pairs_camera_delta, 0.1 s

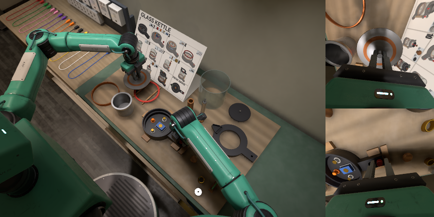R 83 142 913, 5 51 86, 63 65 -42, 28. L -130 -159 1033, 5 51 86, 69 -64 34, 15. Base. Camera 916, -6 -51 -86

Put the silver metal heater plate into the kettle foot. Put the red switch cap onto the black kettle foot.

R: position x=+0 y=-1 z=-2 | L: position x=+0 y=+0 z=-1 rotation rx=+0.1 ry=+0.0 rz=+0.0 grip=-15 | base forward=+0 left=+0 turn_left=+0.0
